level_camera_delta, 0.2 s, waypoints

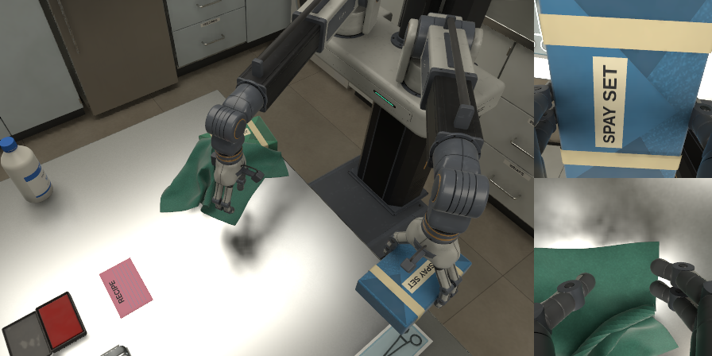R -85 874 665, 0 100 1, -43 1 -90, 51, tips 0 -35 145, 12 33 147, -12 33 147. L 275 759 397, 0 100 0, -64 0 77, 109, tips 0 65 146, 12 -61 148, -12 -61 148. Camera 1810, 0 77 64, 100 0 0

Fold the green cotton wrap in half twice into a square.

R500499501500500500501t500500500i500500500m500500500 L500498501500500500485t500487502i500513501m500513502
